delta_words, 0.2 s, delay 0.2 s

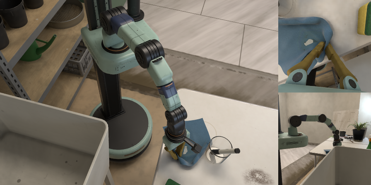R 149 870 346, 12 98 -18, -83 0 -55, 2. Camera 886, 1 81 58, 100 -1 0

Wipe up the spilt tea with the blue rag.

R right 10 near 29 tipnear 7 tipright 4 close 2
